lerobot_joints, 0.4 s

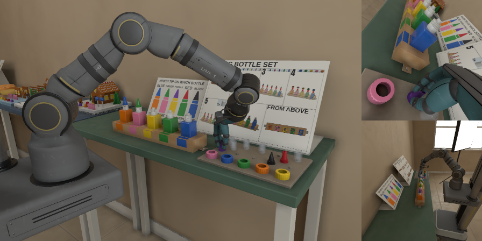R joints 31 43 -3 80 41 71 -121, 487 -161 27, 0 0 -100, 36 93 0, 9, tips 13 29 104, 20 50 105, 5 51 105. Torso joints 509. Base. Camera -98 -661 329, 62 74 -28, 76 -65 -4
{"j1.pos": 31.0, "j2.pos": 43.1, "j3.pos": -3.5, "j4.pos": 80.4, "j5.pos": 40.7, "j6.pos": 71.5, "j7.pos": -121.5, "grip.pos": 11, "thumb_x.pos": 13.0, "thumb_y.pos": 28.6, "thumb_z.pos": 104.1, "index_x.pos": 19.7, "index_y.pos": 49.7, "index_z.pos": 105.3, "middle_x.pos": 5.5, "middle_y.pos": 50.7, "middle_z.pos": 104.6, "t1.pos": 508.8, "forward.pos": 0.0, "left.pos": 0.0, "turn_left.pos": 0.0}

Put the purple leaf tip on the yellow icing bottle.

{"j1.pos": 30.8, "j2.pos": 41.0, "j3.pos": -3.6, "j4.pos": 80.4, "j5.pos": 40.3, "j6.pos": 73.1, "j7.pos": -120.0, "grip.pos": 0, "thumb_x.pos": 13.2, "thumb_y.pos": 35.5, "thumb_z.pos": 101.8, "index_x.pos": 19.1, "index_y.pos": 45.8, "index_z.pos": 104.0, "middle_x.pos": 5.4, "middle_y.pos": 47.5, "middle_z.pos": 103.5, "t1.pos": 508.9, "forward.pos": 0.0, "left.pos": -0.3, "turn_left.pos": 0.0}
